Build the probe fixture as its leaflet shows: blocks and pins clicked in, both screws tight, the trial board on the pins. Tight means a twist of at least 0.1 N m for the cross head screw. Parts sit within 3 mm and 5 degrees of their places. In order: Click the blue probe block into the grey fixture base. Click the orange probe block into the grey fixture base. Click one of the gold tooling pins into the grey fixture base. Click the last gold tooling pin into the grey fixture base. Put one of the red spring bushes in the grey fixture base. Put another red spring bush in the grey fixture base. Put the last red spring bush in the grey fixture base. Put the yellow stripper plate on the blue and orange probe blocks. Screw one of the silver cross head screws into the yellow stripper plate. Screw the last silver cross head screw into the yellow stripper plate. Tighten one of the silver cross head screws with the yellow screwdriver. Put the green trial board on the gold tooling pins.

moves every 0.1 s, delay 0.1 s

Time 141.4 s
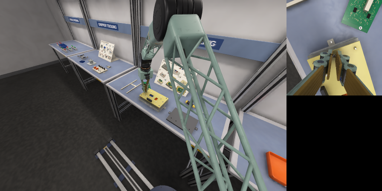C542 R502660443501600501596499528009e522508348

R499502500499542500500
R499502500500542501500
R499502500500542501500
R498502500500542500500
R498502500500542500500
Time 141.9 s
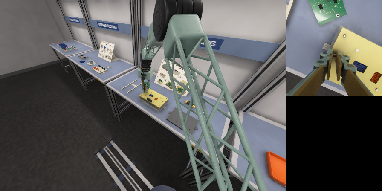C542 R502660443501600500589499455009e522508349

R498502500501542500500
R499502501500542501500
R499502501500542501500
R499502501501543501500
R498502501501543500500
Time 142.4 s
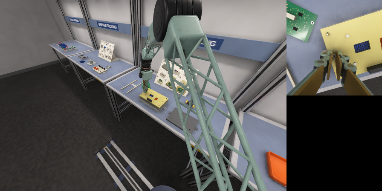C542 R502661443501600499534499406009e522509349

R499502501500542500500
R499502501500542501500
R499502501501542501500
R499502501501542500500
R499502501500542500500
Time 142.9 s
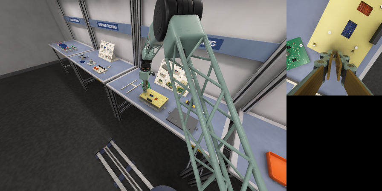C542 R502661443500600499460499409009e522508349

R499502501500542500500
R499502501501542500500
R499502501501539500515
R500502501501525500507
R500502501500510500500
